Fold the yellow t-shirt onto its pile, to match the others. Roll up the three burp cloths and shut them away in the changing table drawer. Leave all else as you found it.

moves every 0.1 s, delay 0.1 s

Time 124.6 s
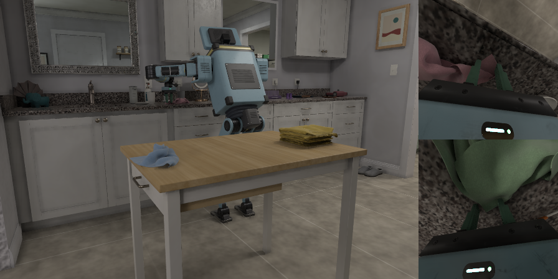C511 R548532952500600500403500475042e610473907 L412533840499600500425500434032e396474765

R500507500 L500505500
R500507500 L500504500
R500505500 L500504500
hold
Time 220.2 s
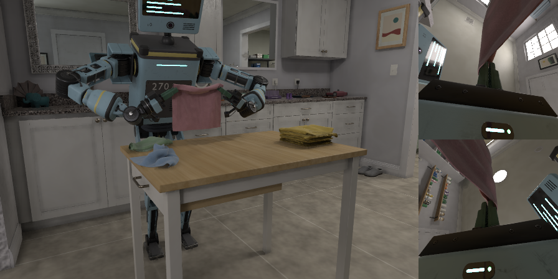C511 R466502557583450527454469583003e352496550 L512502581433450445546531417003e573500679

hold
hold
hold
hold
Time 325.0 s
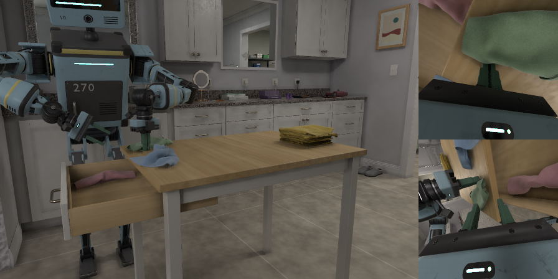C511 R397552528581552527454585474040e290481499 L435565533500600500564500577003e473507601

R498495499502500497504 L500492502
R498492499502500496500 L500487502e504491500
R497491500502500496500 L500483503
R497490500502500495500 L500481503
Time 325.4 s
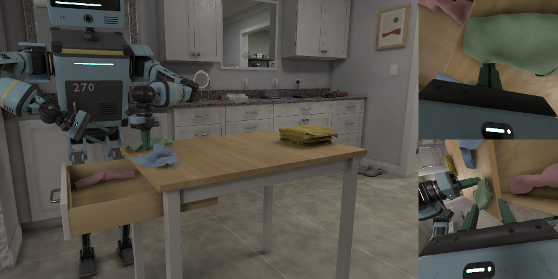C511 R396549528583547529458588477044e286482499 L436560534500600499564500577003e475504601

R497491499502501495500 L499481504
R496490499502501495500 L500478504500498501500
R496489500502501495503 L501476506500497503500
R497488500502500495500 L501473509499495505500
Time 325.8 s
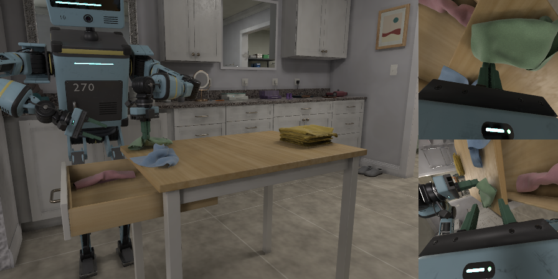C511 R395544528587540529465591480047e281484500 L435551536498600499562502578003e477501602

R496489499503500495495 L501471512498492507500
R496489499503501495500 L502468513497489508500
R497490500502501496500 L502466513497488509500
R497491500502500496500 L502465513497488511500e514488521
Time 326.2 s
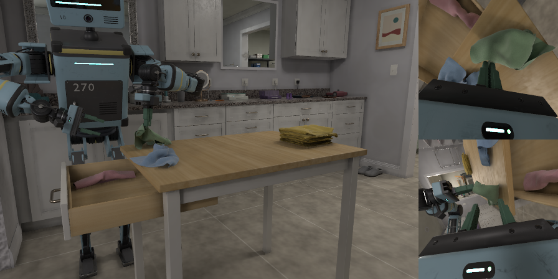C511 R393539527590532530472595484042e276485502 L436535542486599492547514587003e482497610

R497492499502500496500e495499501 L502465512497487511500
R497493499502500496500 L503465510497487511500
R498493499501500497500 L502465508497487511500
R499496499501501498505 L503466506497488510500
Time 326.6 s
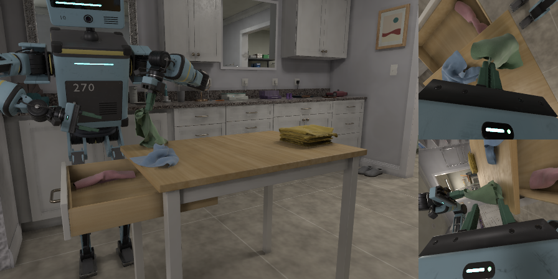C511 R392536527591527530476596486042e274485502 L437521546473595484528523593003e487492619

R499497499 L503466504497490509500
R499499500501500499497 L503466501498490508500
L503466500498490508500
L503465500498491508500
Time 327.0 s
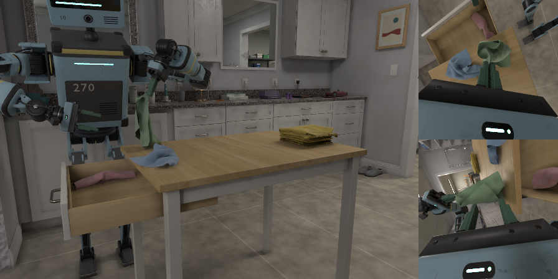C511 R392535527592525530477597488044e273485502 L438506547465590475510530595003e489488624

L503464499497491508500
L503463499497490507500
L503463499498490507500
L504463499498491508500
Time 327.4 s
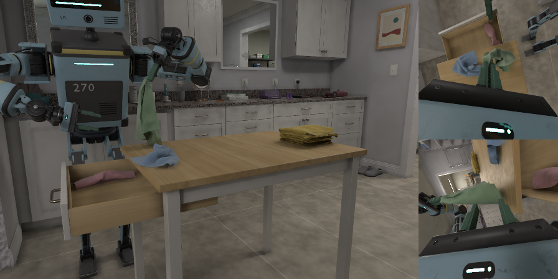C511 R392535527592525530477597488044e273485502 L440487547459584465490534594003e490483625

L504465499497492508500
L504465498497492507500e502487503
L503466498498491507500
L503469498498492507500
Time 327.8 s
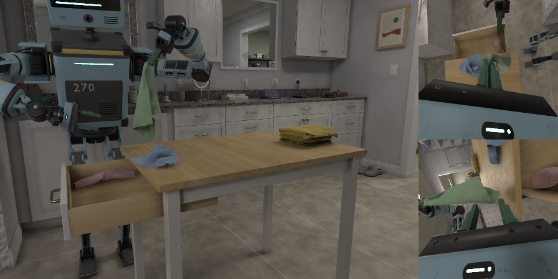C511 R392535527592525530477597488044e273485502 L441474546455579457476536590003e491478626

L502472498498493506500
L502475498498493505500
L502477499498493505500
L501481499498494505500
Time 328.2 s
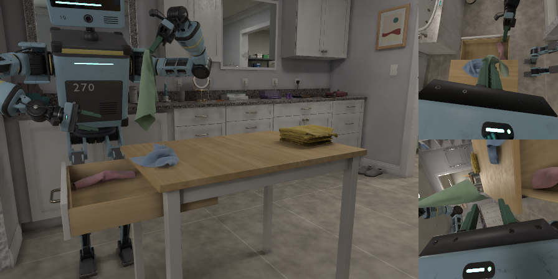C511 R392535527592525530477597488044e273485502 L442462546454573450464536586003e491474625

L501485499499496504500
L501491499499498502500
hold
hold
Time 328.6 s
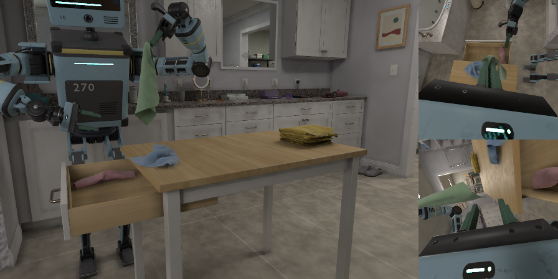C511 R392535527592525530477597488044e273485502 L443458545453571447459535584003e491473625

hold
hold
hold
hold
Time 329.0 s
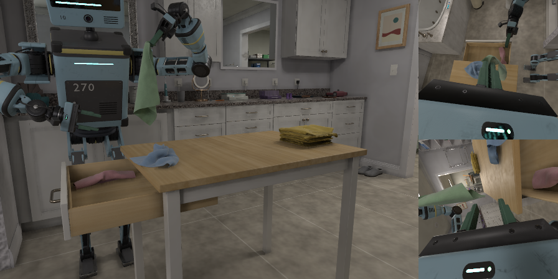C511 R392535527592525530477597488044e273485502 L443458545453571447459536584003e491473625

hold
hold
hold
hold
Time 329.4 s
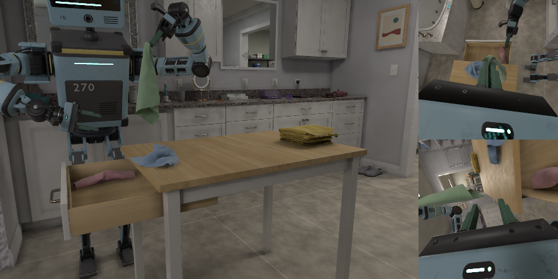C511 R392535527592525530477597488044e273485502 L443458545453571447459536584003e491473625

hold
hold
hold
hold
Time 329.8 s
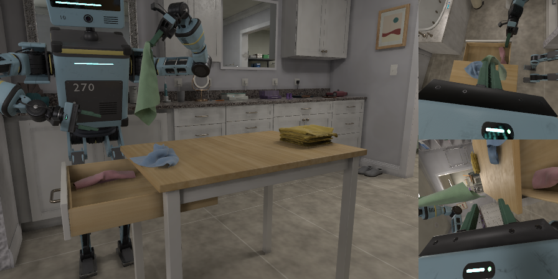C511 R392535527592525530477597488044e273485502 L443458545453571447459536584003e491473625

hold
hold
hold
hold
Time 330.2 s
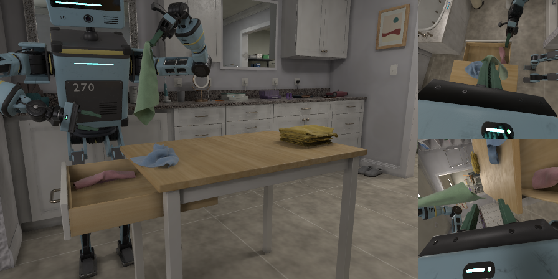C511 R392535527592525530477597488044e273485503 L443458545453571447459536584003e491473625

hold
hold
hold
hold
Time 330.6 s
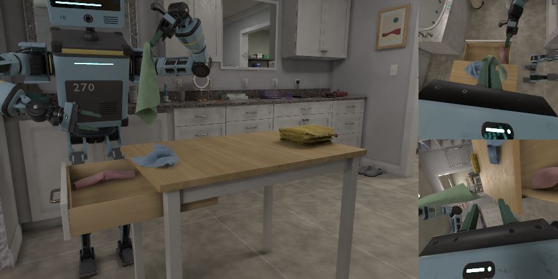C511 R392535527592525530477597488044e273485503 L443458545453571447459536584003e491473625

hold
hold
hold
hold
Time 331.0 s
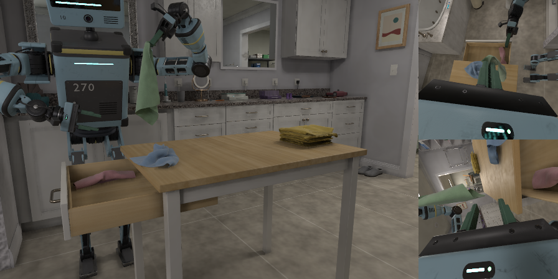C511 R392535527592525530477597488044e273485502 L443458545453571447459536584003e491473625

hold
hold
hold
hold
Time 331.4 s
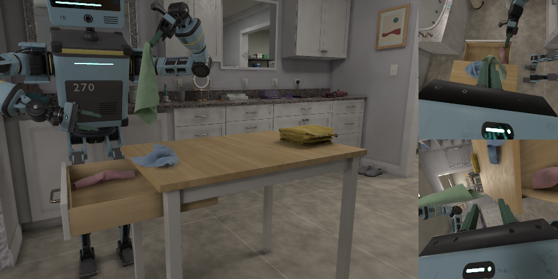C511 R392535527592525530477597488044e273485502 L443458545453571447459536584003e491473625

hold
hold
hold
hold
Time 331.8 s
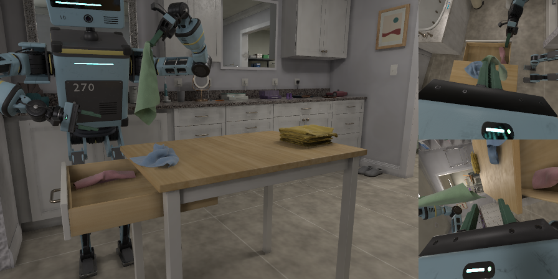C511 R392535527592525530477597488044e273485502 L443458545453571447459536584003e491473625

hold
hold
hold
hold
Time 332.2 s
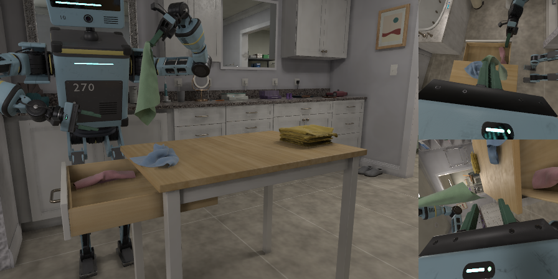C511 R392535527592525530477597488044e273485503 L443458545453571447459536584003e491473625

hold
hold
hold
hold
hold
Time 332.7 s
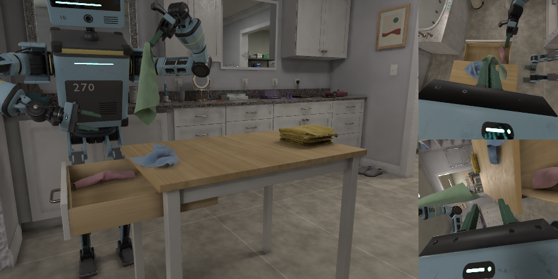C511 R392535527592525530477597488044e273485503 L443458545453571447459536584003e491473625

hold
hold
hold
hold
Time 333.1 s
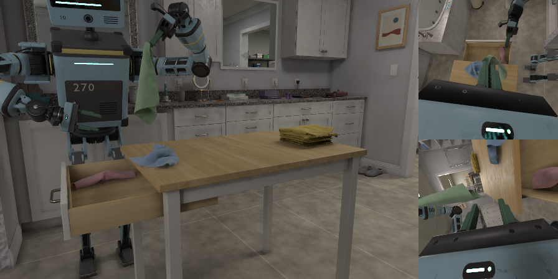C511 R392535527592525530477597488044e273485502 L443458545453571447459536584003e491473625

hold
hold
hold
hold
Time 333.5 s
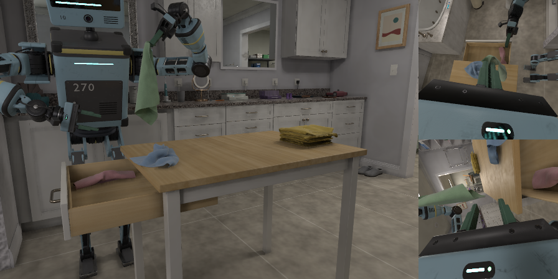C511 R392535527592525530477597488044e273485502 L443458545453571447459536584003e491473625

hold
R502499500496499497500 L500500500497504497500
R503498500491499494500 L500500500494508494500
R504498499490499492500 L500500500493510492500
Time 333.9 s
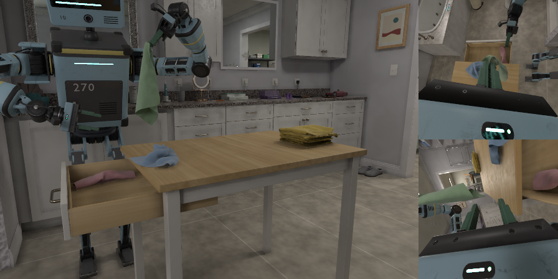C511 R393535527593522529483596479044e273488503 L443458545453571447468543585003e491474625

R505498499490498492500 L500500500493511491500
R505497500489498492500 L500500500492513490500
R506497500488498491500 L500500500490515489500
R506497500488498491500 L500500501488517488500
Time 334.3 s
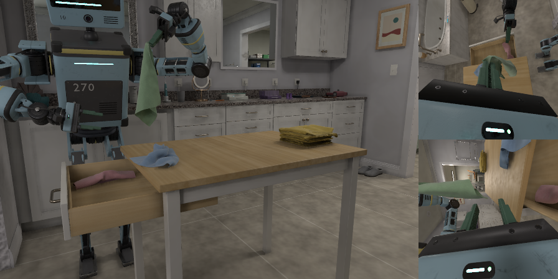C511 R395534527594516529495594465044e272494505 L443458545454571447490555583003e491474624

R506496500488498491500 L500500500487519486500
R506496500488498490500 L500500500486522484500
R506497500488498490500 L500499500484524482500
R507497500487498490500 L500500500482526481500
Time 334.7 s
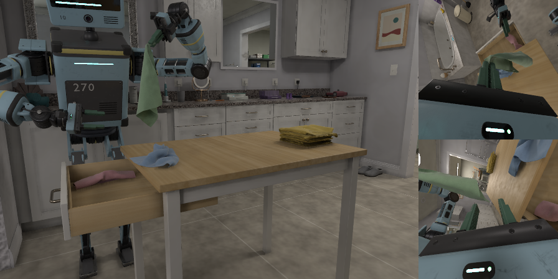C511 R397532527595507530510585449044e273500507 L443458546453571447530569566003e490476622

R507496501487498490500 L500500500481528479500
R507496501487498490500e507510502 L500501500480530478500
R507496501487498490500e508509501 L500500500479532477500
R508497500488498490500e508509501 L500500500479532476500
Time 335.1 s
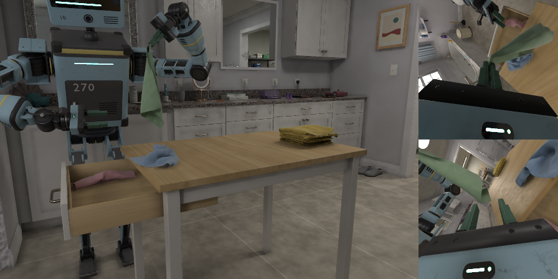C511 R401531527594498533525569432044e276504507 L443458546453570447577562514003e490479620

R507496500488498490500 L500500500479532476500
R507496500487498490500 L499500500479532476500
R507497501487498490500 L500500500478532476500e499503497
R507497501488498491500 L500500500479530477500
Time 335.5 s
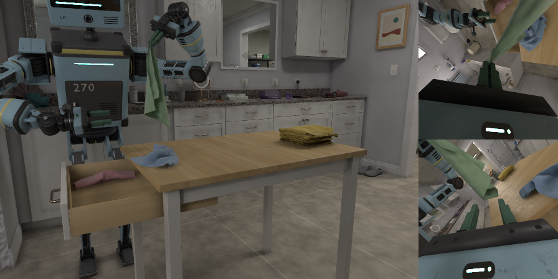C511 R404529527593491537536552422044e280508508 L443458546453571447588531464003e489480617

R506496501488498491500 L500500500481529479500
R506496501489498491500 L500500500482527480500
R506498500489499491500 L500500499483525481500
R506497500489499492500 L500500500485523483500
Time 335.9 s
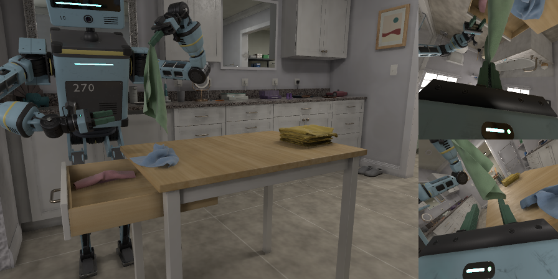C511 R406528527590485541544532416044e284512509 L443458546453571447569491428003e488482615

R505498501490498492500 L500499500486521485500
R505498501490498493500e510501499 L500500500488518487500
R504498501491499493500e509500499 L500501500489516488500
R504498500492499493500e508501500 L500500500490513490500
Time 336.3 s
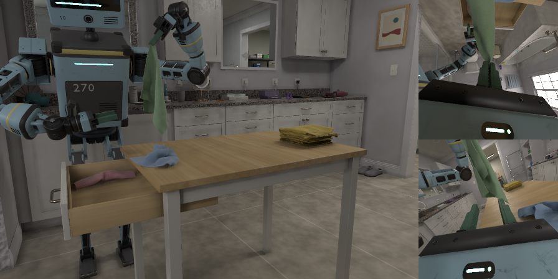C511 R409526528587481546548514414044e288512509 L443458546453571447541465416003e487483614

R503499501492499494500e507503501 L500500500492512491500e502497504
R503498501493499495500 L500500500493511492500e504493508
R502499500494499496500 L500500500494509493500e503495506
R501500500496499497500 L500499500496506496500
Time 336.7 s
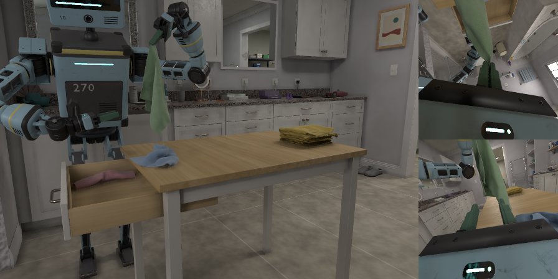C511 R410526528585480549550501414044e290513509 L443458546453571447522451415003e488482616

hold
hold
hold
hold
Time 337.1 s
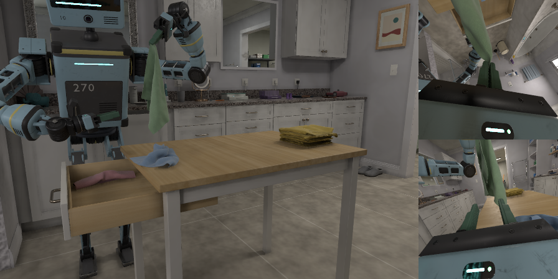C511 R410526528584479550551499414044e291514509 L443458546453571447520450416003e488482616

hold
hold
hold
hold
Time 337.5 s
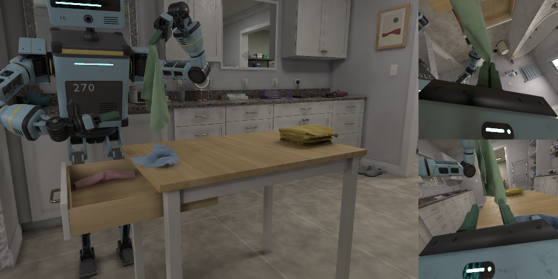C511 R410526528584479550551499414044e291514509 L443458546453571447520450416003e488482616

hold
hold
hold
hold
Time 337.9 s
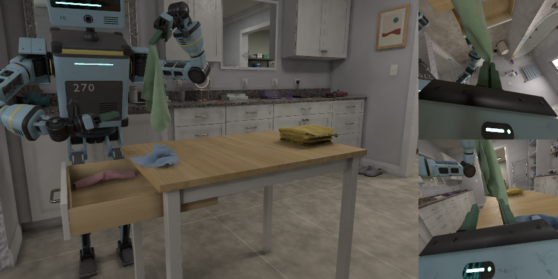C511 R410526528584479550551499414044e291514509 L443458546453571447520450416003e488482616

hold
hold
hold
hold
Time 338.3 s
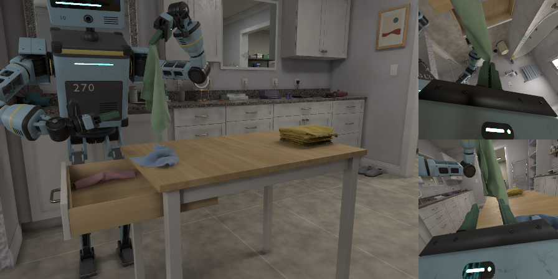C511 R410526528584479550551499414044e291514509 L443458546453571447520450416003e488482616

hold
hold
hold
hold
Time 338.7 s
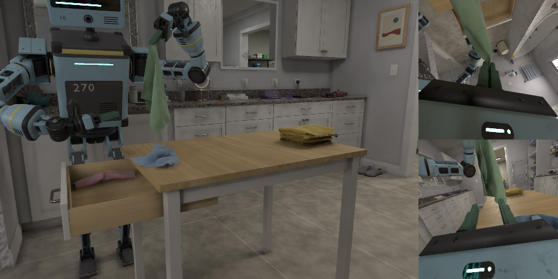C511 R410526528584479550551499414044e291514509 L443458546453571447520450416003e488482616

hold
hold
hold
hold
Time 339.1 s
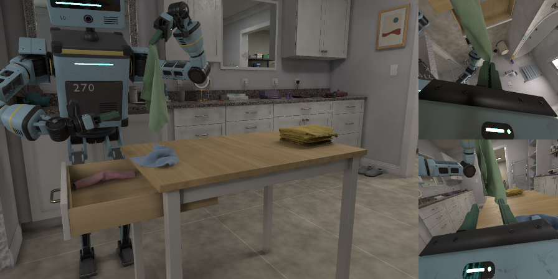C511 R410526528584479550551499414044e291514509 L443458546453571447520450416003e488482616

hold
hold
hold
hold
hold
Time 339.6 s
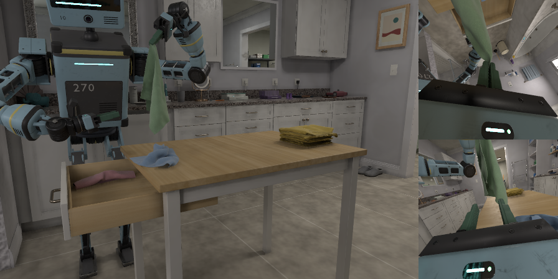C511 R410526528584479550551499414044e291514509 L443458546453571447520450416003e488482616

hold
hold
hold
hold
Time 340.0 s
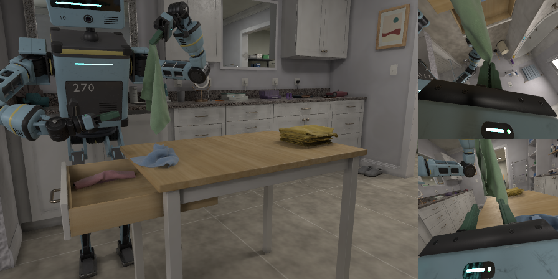C511 R410526528584479550551499414044e291514509 L443458546453571447520450416003e488482616

hold
hold
hold
hold
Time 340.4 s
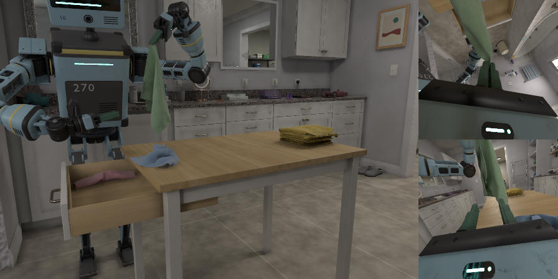C511 R410526528584479550551499414044e291514509 L443458546453571447520450416003e488482616

hold
hold
hold
hold
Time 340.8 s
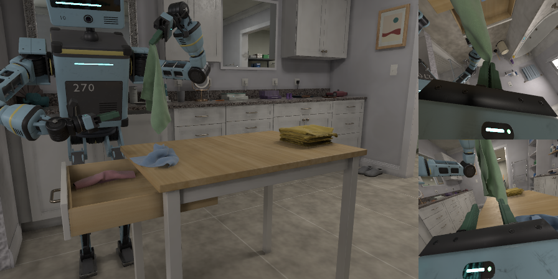C511 R410526528584479550551499414044e291514509 L443458546453571447520450416003e488482616

hold
hold
R506496502502499497503
R511492504505497493503
R515490506506497491495
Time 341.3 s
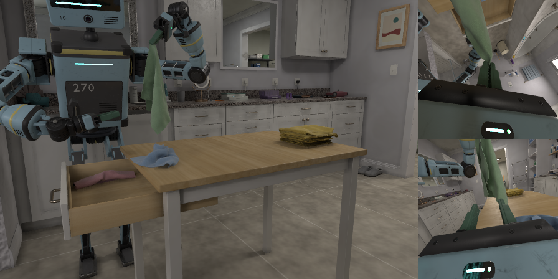C511 R412525529583475550552500415047e294516510 L443458546453571447520450416003e488482616

R518489506506497490494
R519488507506497490500
R519488508506497491500
R519489508505497493500
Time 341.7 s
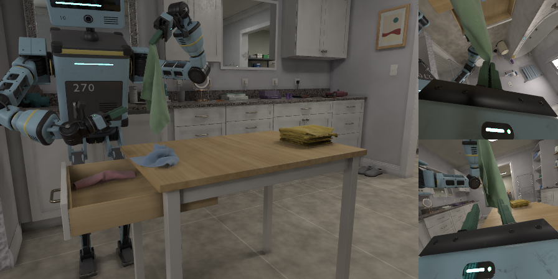C511 R419520532576459551556500417041e306521514 L443458546453571447520450416003e488482616

R518490508504498494497
R517489508503499496500e520501505
R515489509502499497500e517498503
R515488511501499498500
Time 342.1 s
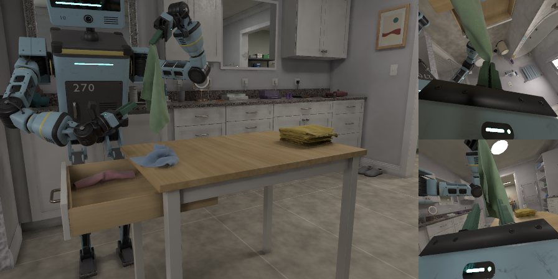C511 R427515535570450551559500419038e315522517 L443458546453571447520450416003e488481616

R516489512501500499497
R515489511501500499500
R513491509501500499500
R509493507501500499500
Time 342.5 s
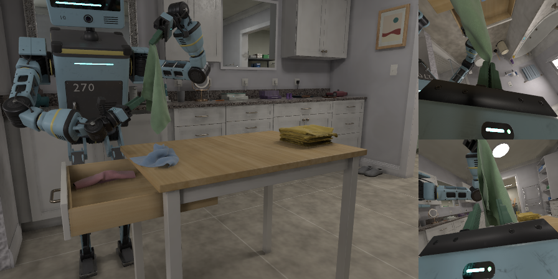C511 R434510541569448551559500419035e321523519 L443458546453571447520450416003e488482616

R505495505
R502498502
R501499500500500500503
R500500500500500500465
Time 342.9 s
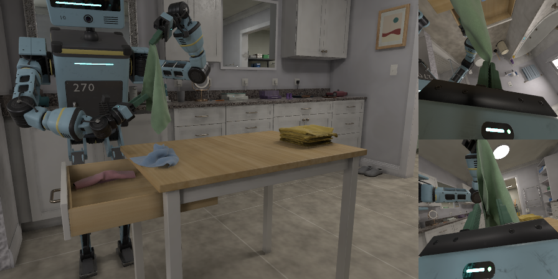C511 R435509542568447550559500419035e322523520 L443458546453571447520450416003e488482616

hold
R500500500
hold
hold
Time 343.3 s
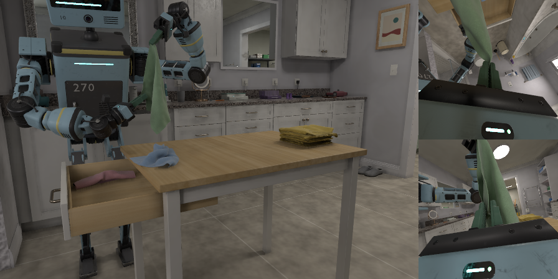C511 R435509542568447550559500419002e322523520 L443458546453571447520450416003e488481616

hold
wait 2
R495497496497500505500 L501502499
R489494492493501510500 L502504498
R484492488492502512500 L502505497
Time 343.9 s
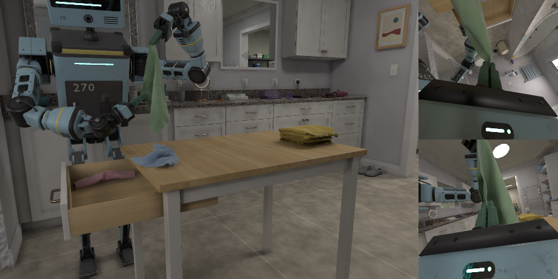C511 R434508541571452552559500419002e317519515 L443459545453571447520450416003e488482616

R482491486492502513500 L502506497
R480489484491501513500e470461473 L503506497
R478488483491501514500e470454475 L504507497
R477488482491502514500e470452479 L504507496
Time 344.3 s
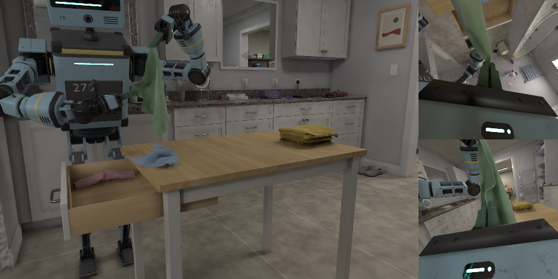C511 R426503534580474554557501418002e304503504 L444461544453571447520450416003e488484617

R477487481490502514500 L504507496
R477486481490501515500 L504509496
R478485483491501515500 L504508497
R480485484491502515500 L503509496
